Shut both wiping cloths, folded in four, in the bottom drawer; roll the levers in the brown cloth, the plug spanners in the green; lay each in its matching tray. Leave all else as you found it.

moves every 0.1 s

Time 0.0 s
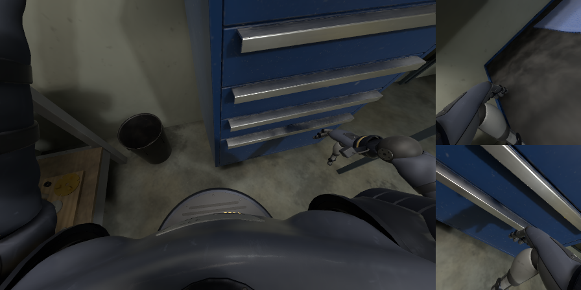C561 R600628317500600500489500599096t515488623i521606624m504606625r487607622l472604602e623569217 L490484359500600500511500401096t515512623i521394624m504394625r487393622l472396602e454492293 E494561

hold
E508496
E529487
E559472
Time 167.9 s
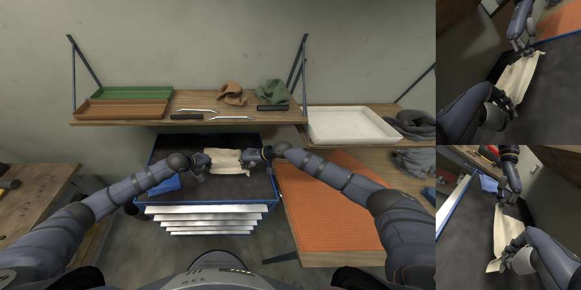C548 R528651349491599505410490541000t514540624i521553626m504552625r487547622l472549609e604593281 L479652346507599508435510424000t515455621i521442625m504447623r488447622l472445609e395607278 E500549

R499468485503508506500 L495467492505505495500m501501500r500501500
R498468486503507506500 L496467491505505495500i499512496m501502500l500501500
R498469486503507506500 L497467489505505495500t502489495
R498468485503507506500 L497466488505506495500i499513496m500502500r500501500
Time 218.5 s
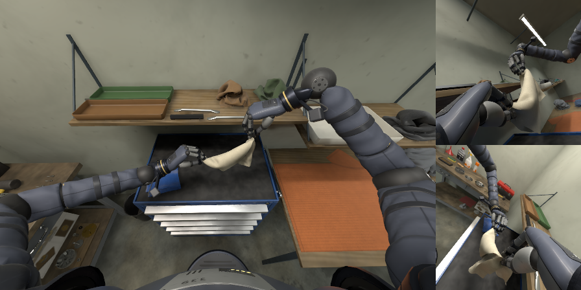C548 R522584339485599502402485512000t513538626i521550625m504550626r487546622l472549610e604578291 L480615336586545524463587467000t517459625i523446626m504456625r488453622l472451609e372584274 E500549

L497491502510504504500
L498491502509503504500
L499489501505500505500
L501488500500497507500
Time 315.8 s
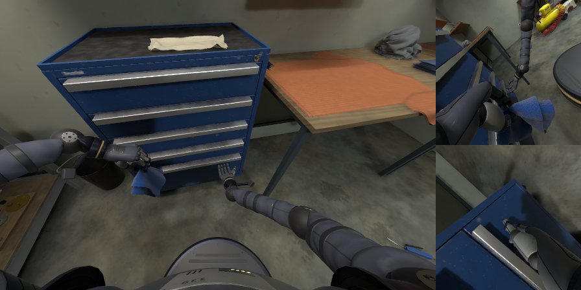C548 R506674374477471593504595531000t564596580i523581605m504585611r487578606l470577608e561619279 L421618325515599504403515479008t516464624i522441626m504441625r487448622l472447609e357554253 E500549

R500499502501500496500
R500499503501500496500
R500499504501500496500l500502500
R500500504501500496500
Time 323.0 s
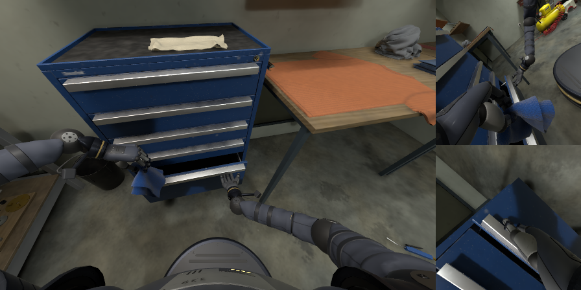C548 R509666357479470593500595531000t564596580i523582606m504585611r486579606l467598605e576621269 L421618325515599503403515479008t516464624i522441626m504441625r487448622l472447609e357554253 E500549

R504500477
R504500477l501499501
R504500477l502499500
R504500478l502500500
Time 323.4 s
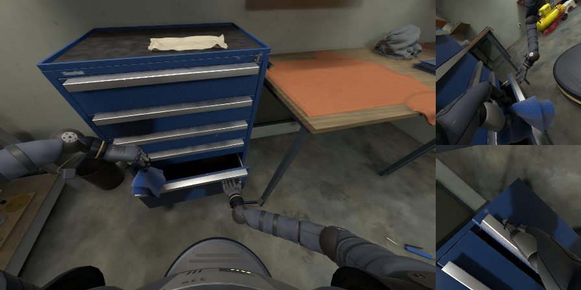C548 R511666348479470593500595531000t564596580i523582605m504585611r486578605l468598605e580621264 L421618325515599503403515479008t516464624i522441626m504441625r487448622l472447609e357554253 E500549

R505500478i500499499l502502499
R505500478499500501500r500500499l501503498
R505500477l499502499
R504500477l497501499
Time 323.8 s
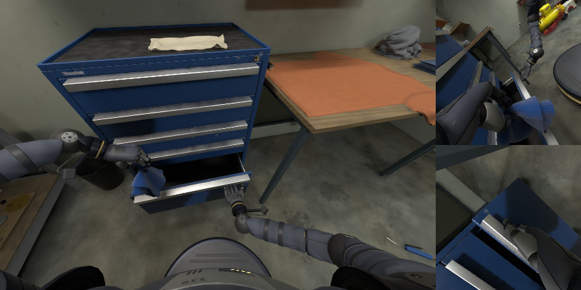C548 R513666340479470593500595531000t564596580i523582605m504585611r486579605l469600604e584621259 L421618325515599503403515479008t516464624i522441626m504441625r487448622l472447609e357554253 E500549

R504501477l496501499
R503501477l496500500
R503500476l497501499
R503500477
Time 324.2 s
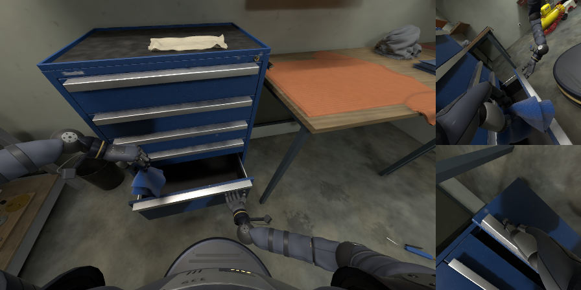C548 R515666331479470593500595531000t564596580i524582605m504585611r486579605l465600605e587621254 L421618325515599503403515479008t516464624i522441626m504441625r487448622l472447609e357554253 E500549

R504501479i500498499r500499499l501501500e507498493
R503501483l504502499
R502502486l504501499
R501502489l502499501
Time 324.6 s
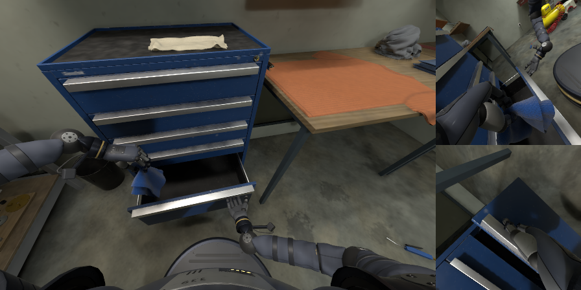C548 R516666325479470593500595531000t564596580i524581604m504585611r486578605l469601604e589621252 L421618325515599503403515479008t516464624i522441626m504441625r487448622l472447609e357554253 E500549

hold
R500501496l499497502
Rl499498501
Rl499499500
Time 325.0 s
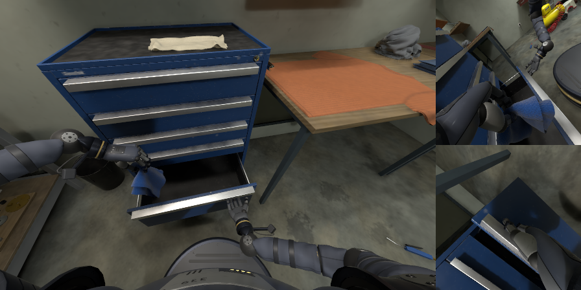C548 R516666324479470593500595531000t564596580i524581604m504585611r486578604l468599605e589621251 L421618325515599503403515479008t516464624i522441626m504441625r487448622l472447609e357554253 E500549

R500501497l499500500
R500500495l498501500
R500500493l498503499
R501501491
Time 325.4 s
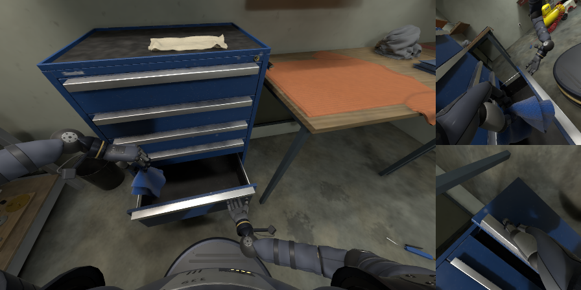C548 R516666323479470593500595531000t564596580i524581604m504585611r486578605l467600605e589621251 L421618325515599503403515479008t516464624i522441626m504441625r487448622l472447609e357554253 E500549

R501501491l500501500
R501501491l501499500
R500501491
R500501491l501499501
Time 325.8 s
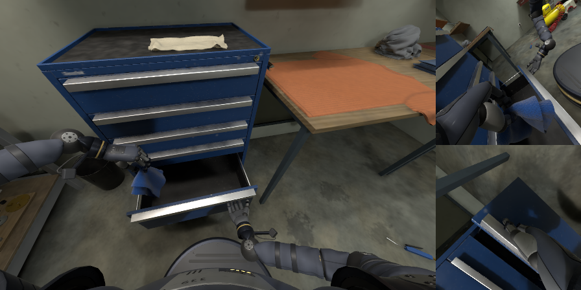C548 R517666320479470593500595531000t564596580i524581604m504585611r486578605l467599605e590621249 L421618325515599503403515479008t516464624i522441626m504441625r487448622l472447609e357554253 E500549

R501501491l501497502
R500501491
R500501491l499500500
R500501491l499502499
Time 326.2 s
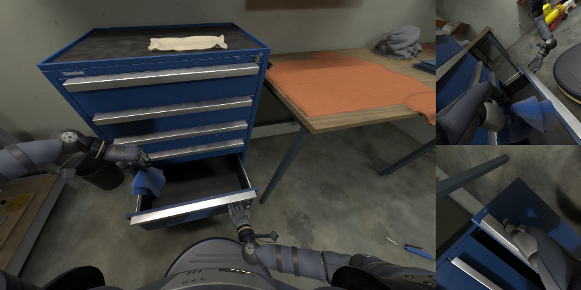C548 R517666318479470593500595531000t564596580i524581604m504585611r486578605l468598606e591620248 L421618325515599503403515479008t516464624i522441626m504441625r487448622l472447609e357554253 E500549

R500501491l499503499
R500501491
R500501491r500499499
R500501490l500499500
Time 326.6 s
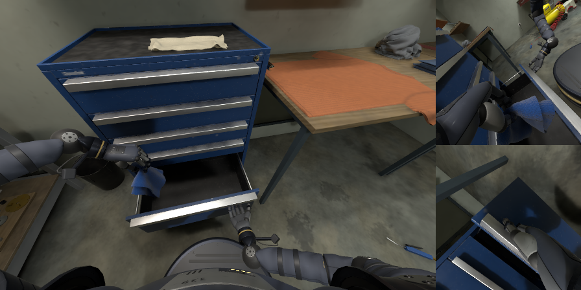C548 R518666315479470593500595531000t564596580i524581604m504585611r487578604l467600604e591620247 L421618325515599503403515479008t516464624i522441626m504441625r487448622l472447609e357554253 E500549

R500501490l500498501
R500501491l501497501
R500501491l501497502
R500502491
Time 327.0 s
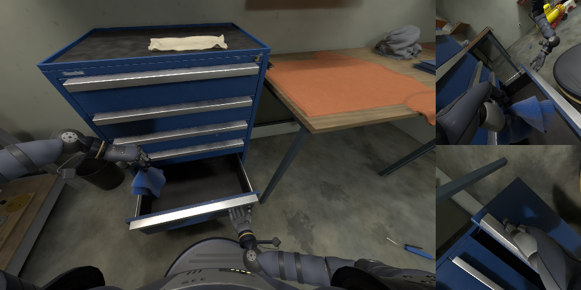C548 R518666313479470593500595531000t564596580i524581604m504585611r487578604l468597606e592620245 L421618325515599503403515479008t516464624i522441626m504441625r487448622l472447609e357554253 E500549

R500502491
R500501491l499500500
R500501491l499501499
R500501491
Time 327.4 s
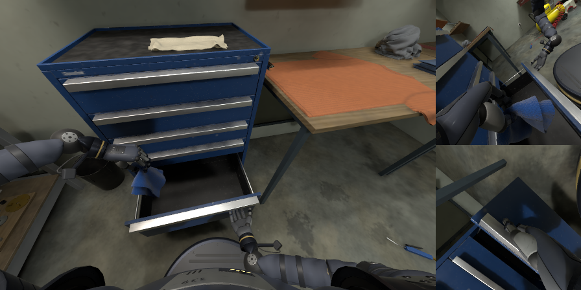C548 R518666310479470593500595531000t564596580i524581604m504585611r487578604l467597606e592620244 L421618325515599503403515479008t516464624i522441626m504441625r487448622l472447609e357554253 E500549

R500501491l500499500
R500501491l501497502
R500501491
R500501491498500500500l500499501
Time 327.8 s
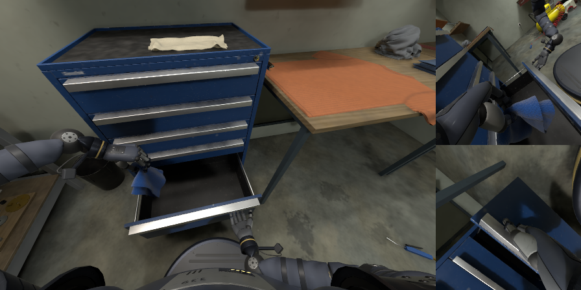C548 R519666308479470593500595531000t564596580i524581604m504585611r487578604l468597606e593620243 L421618325515599503403515479008t516464624i522441626m504441625r487448622l472447609e357554253 E500549

R501501491l500503499
R501501491l499505498
R501501491l499506497
R501501491i500500499l499504498
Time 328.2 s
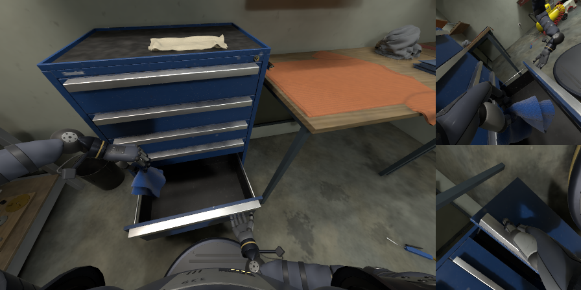C548 R519666306480470593500595530000t564596580i524581604m504585611r487578604l467602603e593620242 L421618325515599503403515479008t516464624i522441626m504441625r487448622l472447609e357554253 E500549

R501501491l500499501
R501501491l500497502
R500502492
R500502492l500498501
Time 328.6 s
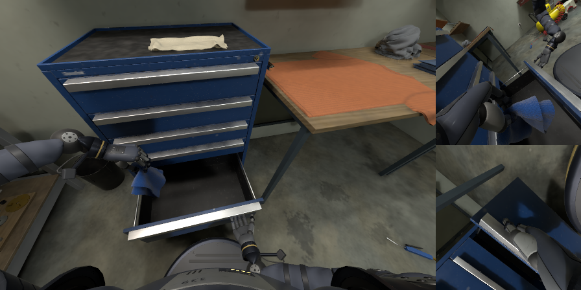C548 R520666303480470593500595530000t564596580i524581604m504585611r487578604l467599605e594620240 L421618325515599503403515479008t516464624i522441626m504441625r487448622l472447609e357554253 E500549

R500502493r500499500
hold
Rl501500500
Rl501501499
hold
R499500497l500503499 L500501500
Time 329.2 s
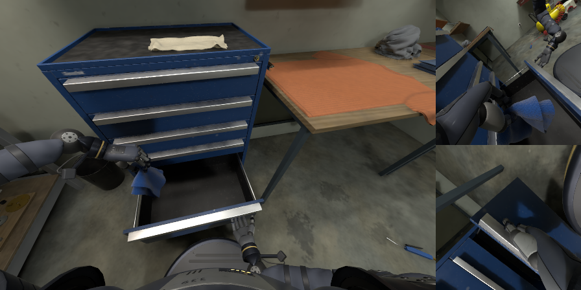C548 R520666303480471593500595530000t564596580i524581604m504585611r487577604l469598606e594619240 L421618325515599503403515479008t516464624i522441626m504441625r487448622l472447609e357554253 E500549

Rl499503499e503502502 L500503500e500504501
Rl498503499e504506502 L500507500e500508500
Rl499500500e506509500 L500511500e500511500
Rl500499501e506510499 L500513500e500514500
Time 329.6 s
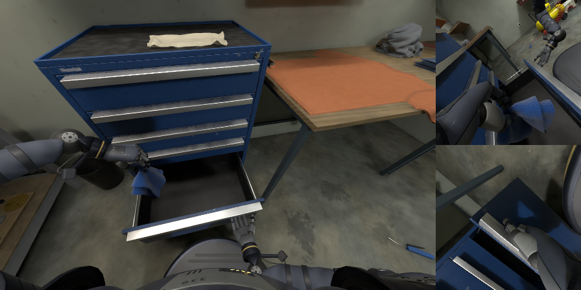C548 R520663303480471593500595530000t564596580i524581604m504585611r487578604l467600604e595619241 L421618325515599503403515479008t516464624i522441626m504441625r487448622l472447609e357554253 E500549

Re507512499 L500516500e500517500
Re507514499 L500519499e500519500
Re507515499 L500519500e500520500
Re507515499 L500519500e500520500
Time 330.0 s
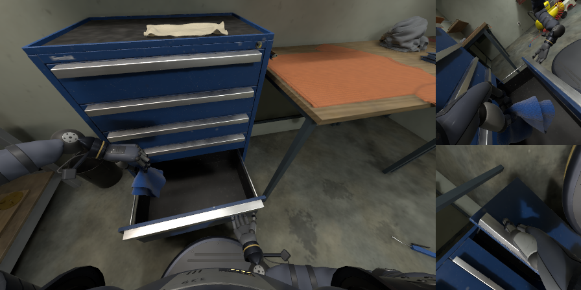C548 R520656302479471593500595530000t564596580i524581604m504585611r487577604l468598606e598617241 L421618325515599503403515479008t516464624i522441626m504441625r487448622l472447609e357554253 E500549

Rl500502499e507516499 L500519500e500520500
Ri500499499l499503498e506515499 L500518500e500519500
Re505513499 L500515500e500517500
R500501498l499501499e504511499 L500513500e500514500
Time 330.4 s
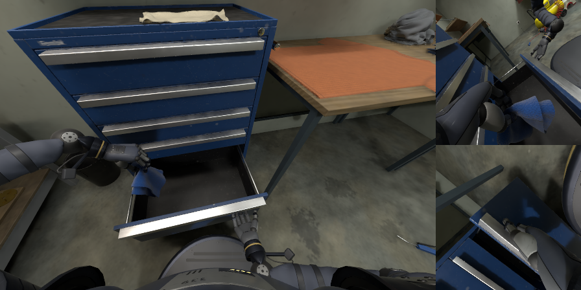C548 R520647302479471593500595530000t564596580i524581604m504585611r487577604l468599605e600615241 L421618325515599504403515479008t516464624i522441626m504441625r487448622l472447609e357554253 E500549

Rl499503499e503509499 L500511499e500511500
Rl500503499 L500508499e500507500
Le500504500
Rl501499500
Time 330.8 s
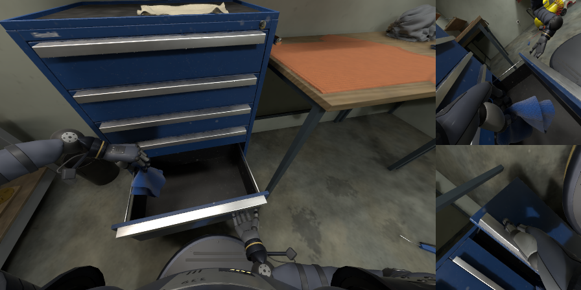C548 R520644303479471593500595530000t564596580i524581604m504585611r487577604l467600604e601615241 L421618325515599503403515479008t516464624i522441626m504441625r487448622l472447609e357554253 E500549

Rl500499501
hold
hold
Rr500500499
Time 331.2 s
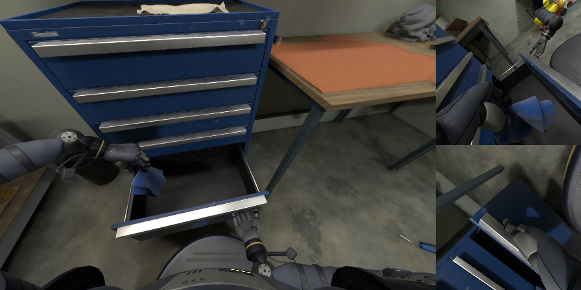C548 R520644303480471593500595530000t564596580i524581604m504585611r487577604l468599605e601615241 L421618325515599503403515479008t516464624i522441626m504441625r487448622l472447609e357554253 E500549

hold
hold
hold
Rl500499500
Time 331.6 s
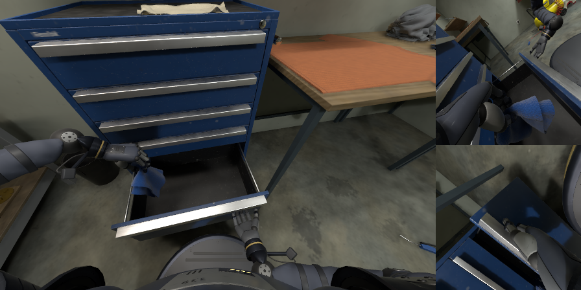C548 R520644303480471593500595530000t564596580i524581604m504585611r487578604l468599605e601615241 L421618325515599503403515479008t516464624i522441626m504441625r487448622l472447609e357554253 E500549

hold
Rl500499501 L503501501
Rl500497502 L508502502
L513504503
